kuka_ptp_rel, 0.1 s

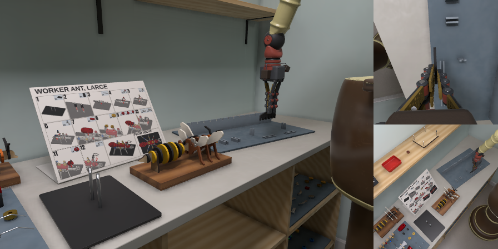R joints -13 10 50 96 -2 24 -85, 485 103 145, 1 -1 -100, 99 17 0, 5. Torso joints 352. Base. Camera -431 849 338, 90 -36 -23, -37 -93 0

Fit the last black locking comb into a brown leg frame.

PTP_REL {A1 -2.51, A2 -0.29, A3 -0.30, A4 0.12, A5 0.01, A6 0.47, A7 2.50}
GRIP(0.0)
